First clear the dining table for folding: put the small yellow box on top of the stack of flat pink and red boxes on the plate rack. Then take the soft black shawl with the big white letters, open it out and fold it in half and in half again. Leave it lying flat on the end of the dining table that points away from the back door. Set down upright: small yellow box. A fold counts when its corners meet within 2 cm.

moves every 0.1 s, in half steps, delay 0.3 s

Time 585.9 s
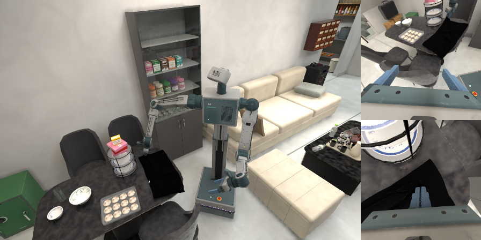C534 R387836591470595509503491600003e430720646 L536775440421556524546529584110e607775508

R488532519495496505500
R492532518497498505500
R497522513
R500510508498500502500
hold
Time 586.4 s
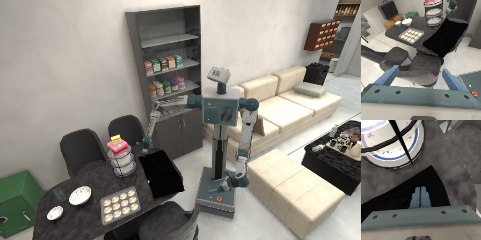C534 R382843594466594503498497600003e435728650 L536775440421556524546529584110e607775508

hold
R502496502
R501498504
R498506509499498504500
R491516514499498506500
R488524519500498508500
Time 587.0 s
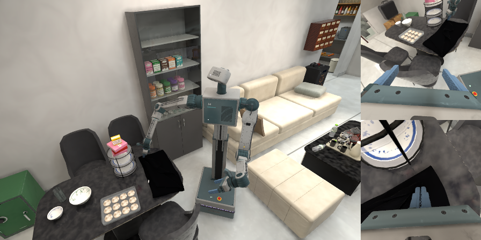C534 R381846596464593502498498600003e437733651 L536775440421556524546529584110e607774507

R486526519500500508500
R486524521
R488522519501500504500
R490520519
R492518518500500502500
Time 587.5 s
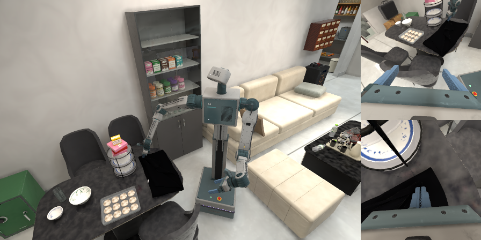C534 R379850598461592501497498600003e440738651 L536775440421556524546529584110e607775508

R495510513
R498504509
hold
hold
hold
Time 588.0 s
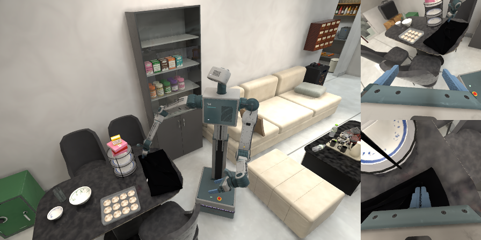C534 R376855602459591501497497600003e443743651 L536775440421556524546529584110e607774507

R512480487505504503500
R521462475511506506500
R527446463516508507500
R529442463514508509500
R527440463512506510500
R529440463510504508500
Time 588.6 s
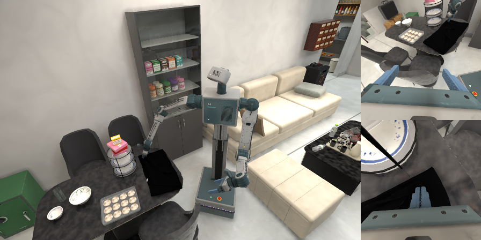C534 R377853600458591504498495600003e443742651 L536775440421556524546529584110e607774508

R529442465510502508500
R531442464508502508500
R533442464508500508500
R533442464506500509500
R533442464506500509500
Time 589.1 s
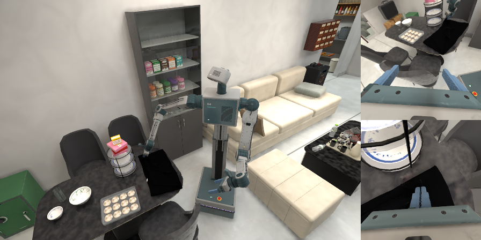C534 R383842593453587514503486599003e439738650 L536775440421556524546529584110e607774507

R535442466505500511500
R535442464503500512500
R533442466501500514500
R533442464499500515500
R533442464499500515500
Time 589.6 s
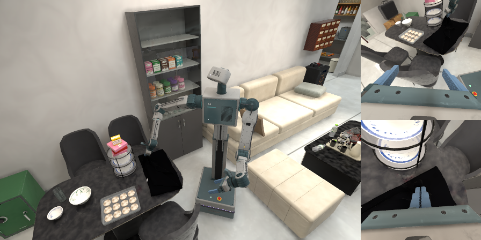C534 R390829584447583518504481598003e436734648 L536775440421556524546529584110e607775508

R533440464497498515500
R533440464497498515500
R533440464495498513500
R533440464495498513500
R532438466493496514500
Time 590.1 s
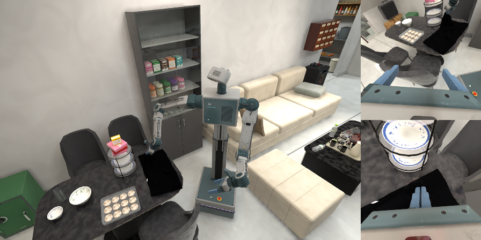C534 R397818576440578518506482598003e436734647 L536775440421556524546529584110e607775508

R532438466493496514500
R530436467493494516500
R532436466493494514500
R530436467491494514500
R530436467491494514500
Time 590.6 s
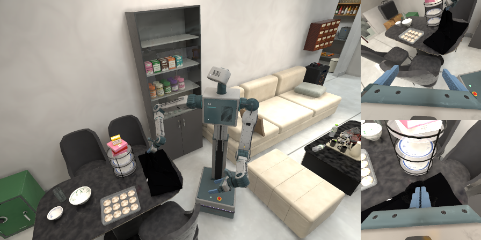C534 R404804568431571512505487599003e435734646 L536775440421556524546529584110e607775508

R528434469489492517500
R528432469489492517500
R527432472489492517500
R527432472489492517500
R527430472489492517500
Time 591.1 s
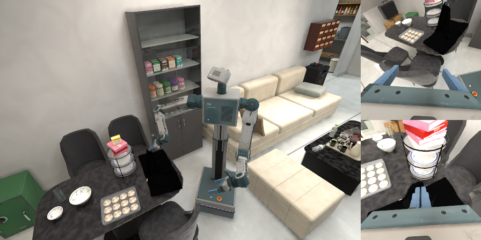C534 R410791560423564504501494600003e436737644 L536775440421556524546529584110e607775508

R525432474489492517500
R519450484
R509472494495498507500
hold
hold
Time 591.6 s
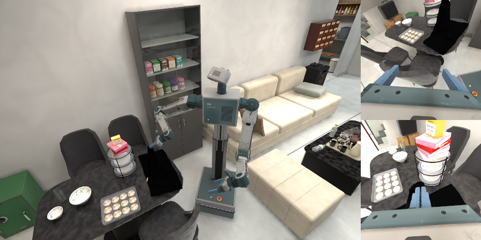C534 R415778554417556496496501600003e437740643 L536775440421556524546529584110e607775508

hold
hold
hold
R504496501
hold
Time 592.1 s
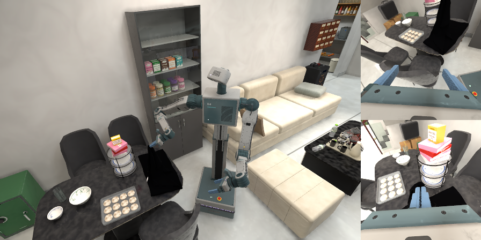C534 R416774552415552493494503600003e437741642 L536775440421556524546529584110e607775508

hold
hold
hold
hold
R506484499497498505500
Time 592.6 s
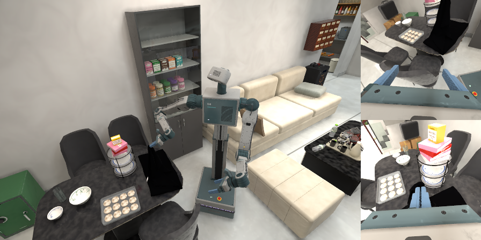C534 R417774552415552493494503600003e437742642 L536775440421556524546529584110e607775508

R507472496495498507500
R511462494494498511500
R509460494495498513500
R509460496495500513500
R507458496495500513500
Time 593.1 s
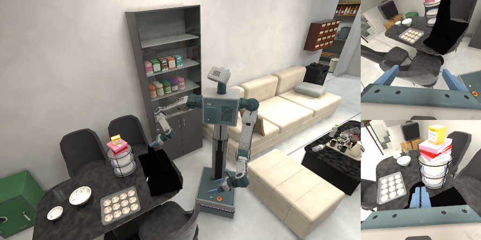C534 R417772552414551492493504600003e437741642 L536775440421556524546529584110e607775508

R506458499495500515500
R502460500497502515500
R502470500
R502482502499500506500
hold
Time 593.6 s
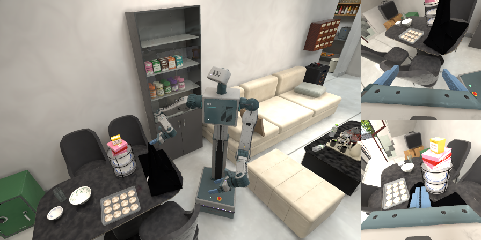C534 R418764550410542490492507599003e439745641 L536775440421556524546529584110e607775508

hold
hold
hold
hold
hold
